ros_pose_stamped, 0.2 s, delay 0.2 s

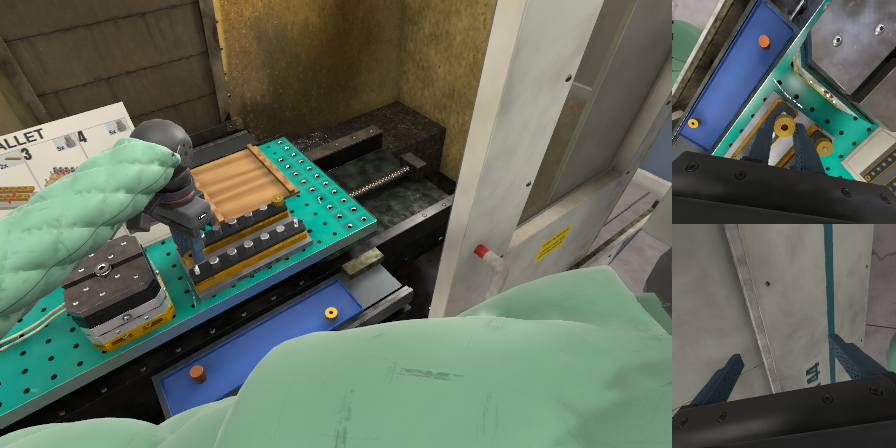R 240 -275 725, 81 8 -58, -57 -10 -81, 110. L 692 385 1042, -6 9 -99, 86 50 0, 26. Base. Camera 135 370 1568, 64 -32 -70, -49 -87 -4
right_pose: {position: {x: 0.2396, y: -0.2748, z: 0.7246}, orientation: {x: -0.671, y: 0.583, z: -0.315, w: 0.334}}
right_gripper: {position: 0.1100}
left_pose: {position: {x: 0.6920, y: 0.3849, z: 1.0423}, orientation: {x: -0.498, y: -0.866, z: -0.026, w: 0.047}}
left_gripper: {position: 0.0255}
base: {forward: 0.0000, left: 0.0000, turn_left: 0.000}

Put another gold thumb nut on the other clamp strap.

right_pose: {position: {x: 0.2394, y: -0.2748, z: 0.7247}, orientation: {x: -0.671, y: 0.583, z: -0.314, w: 0.334}}
left_pose: {position: {x: 0.6922, y: 0.3852, z: 1.0343}, orientation: {x: -0.498, y: -0.866, z: -0.026, w: 0.047}}
left_gripper: {position: 0.0002}
